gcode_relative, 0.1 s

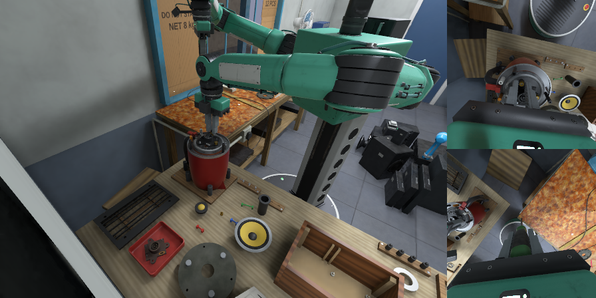R 499 -296 402, 0 0 -100, -26 -97 0, 29. L 582 -30 227, 0 0 -100, -43 90 0, 15. Base. Camera 837 516 602, -39 -69 -61, -88 46 4

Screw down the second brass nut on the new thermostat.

T1 G91 G1 X0.0 Y0.0 Z0.0 A0.0 B0.0 C0.0 S0.0
T2 G91 G1 X0.4 Y-0.1 Z-3.9 A0.0 B0.0 C11.5 S15.2
